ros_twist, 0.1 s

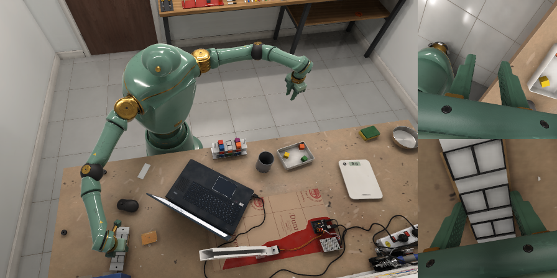R 500 -641 786, 0 0 -100, 69 72 0, 57. L 553 483 980, 0 0 -100, 95 -30 0, 31. Base. Camera 917 -484 2036, -38 37 -85, 69 72 0

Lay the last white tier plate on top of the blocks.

right_twist: {linear: {x: 0.000, y: 0.002, z: 0.009}, angular: {x: 0.00, y: 0.00, z: 0.00}}
right_gripper: {position: 0.047}
left_twist: {linear: {x: 0.000, y: 0.000, z: 0.000}, angular: {x: 0.00, y: 0.00, z: 0.00}}
left_gripper: {position: 0.031}
cmd_vel: {linear: {x: 0.000, y: 0.000}, angular: {z: 0.00}}
